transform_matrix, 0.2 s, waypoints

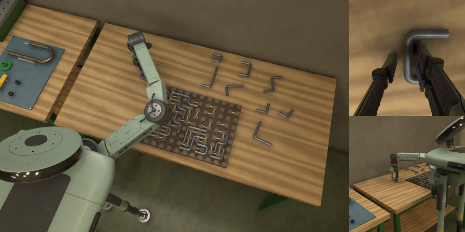R 771 -31 20, 0 0 -100, -24 -97 0, 30. Base. Camera 46 -476 1332, 36 15 -92, 30 -95 -3
matrix: 0.970 -0.241 0.004 0.771 -0.241 -0.970 0.000 -0.031 0.004 -0.001 -1.000 0.020; gripper: 0.030
base: 0.000 0.000 0.000

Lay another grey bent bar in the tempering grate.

matrix: 0.970 -0.241 0.003 0.770 -0.241 -0.970 0.000 -0.031 0.003 -0.001 -1.000 0.020; gripper: 0.000
